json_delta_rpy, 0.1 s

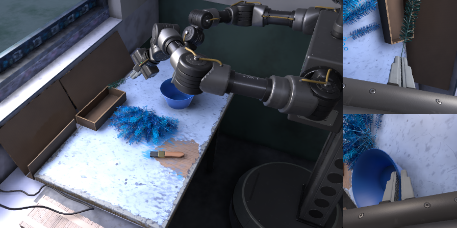R 629 59 66, 16 62 -77, 59 -68 -43, 7. L 749 187 142, 61 -2 -79, 73 -36 58, 1. Camera 150 1142 955, 30 -67 -68, -91 -41 0

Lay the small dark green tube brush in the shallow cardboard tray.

{"right": {"grip": 0.04}, "left": {"position": {"x": 20.1, "y": 8.8, "z": -6.4}, "rotation": {"roll": -0.5, "pitch": -0.2, "yaw": 3.5}, "grip": 0.00}}
